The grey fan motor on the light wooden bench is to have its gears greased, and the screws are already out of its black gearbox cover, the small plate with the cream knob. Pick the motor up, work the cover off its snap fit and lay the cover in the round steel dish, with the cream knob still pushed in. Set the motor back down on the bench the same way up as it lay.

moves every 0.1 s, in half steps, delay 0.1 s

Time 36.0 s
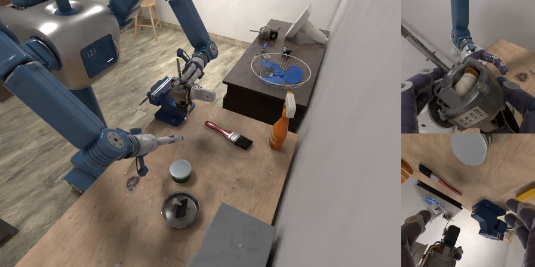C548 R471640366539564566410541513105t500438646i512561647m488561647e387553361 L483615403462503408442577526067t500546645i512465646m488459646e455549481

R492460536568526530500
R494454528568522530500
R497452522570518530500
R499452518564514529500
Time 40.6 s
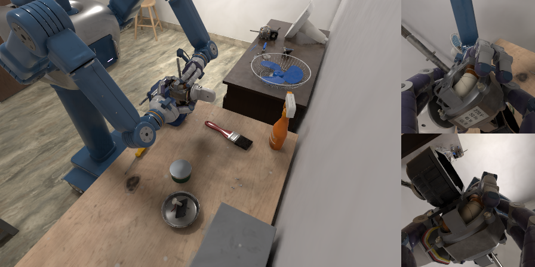C548 R486620405546501589418461543078t500450646i512545647m488546647e408556378 L483615403462503408442577526067t500546645i512465646m488459646e455549481

Rt500504500i500495500m500501500
Rt500504500i500495500
Rt500504500i500495500
Rt500504500i500501500
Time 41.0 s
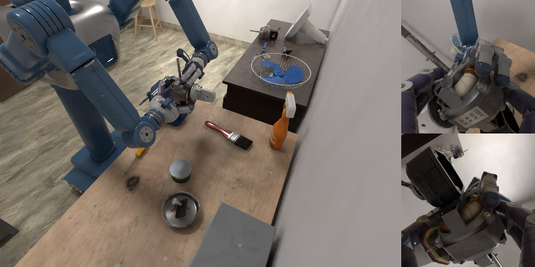C548 R486620405546501589418461543072t500454645i512541647m488546647e408556378 L483615403462503408442577526067t500546645i512465646m488459646e455549481

Rt500505500i500501500
Rt500512499i500490499m500490500
Rt500525495i500477496m500479498
Rt500536490i500468493m500469495
Rm500471495
Rt500536489i500467492m500469494
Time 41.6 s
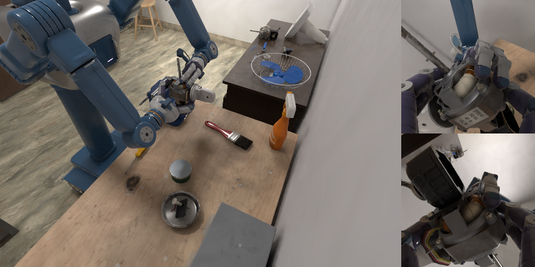C548 R486620405546501589418461543065t500460645i512539647m488544647e408556378 L483615403462503408442577526067t500546645i512465646m488459646e455549481

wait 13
Lt500480498i500513498m500517496
Lt500499500i500501500m500501500
Lt500502500i500498500m500498500
Lt500503500i500495500m500496500
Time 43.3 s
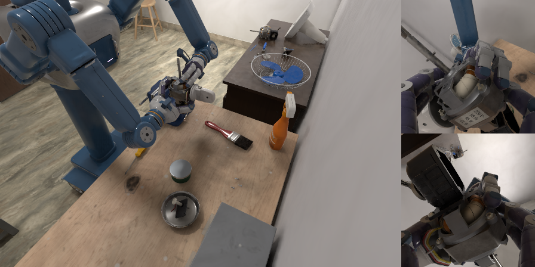C548 R486620405546501589418461543064t500460645i512539647m488543647e408556378 L483615402462503408441577527069t500548645i512465646m488459646e455549481

Lt500507500i500483500m500489500
Lt500515500i500477500m500480499
Lt500516500i500481500m500484500
Lt500506500m500492500
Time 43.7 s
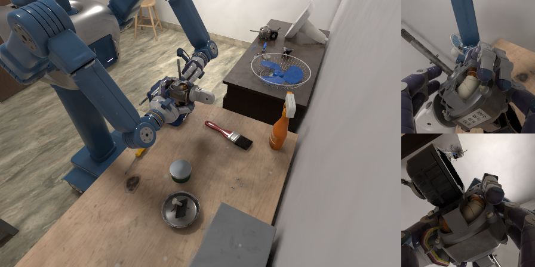C548 R486621405546501589419461543064t500460645i512538647m488543647e408556378 L483615403462503408442577526091t500557645i512451647m488448647e455549481

Lt500497500i500496500
hold
hold
hold
Lt500500501
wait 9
L499496516
